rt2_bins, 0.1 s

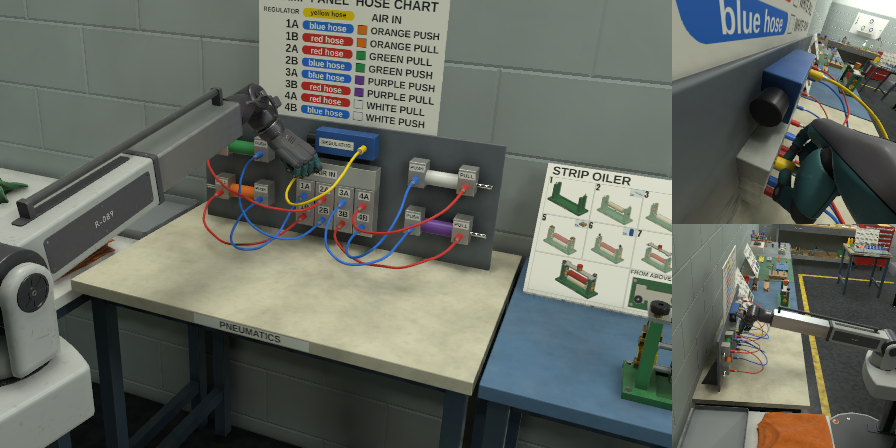R 899 24 179, 37 13 -92, 12 -99 -9, 0, tips 15 37 103, 19 60 104, 7 33 70, -8 29 64, -17 31 56. Base. Camera -457 -867 719, 80 47 -38, 52 -85 4

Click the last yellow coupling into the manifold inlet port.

0 129 128 128 128 128 128 255 128 128 128 128 128 128 128 128 128 128 128 128 128 128 128 128 128 128
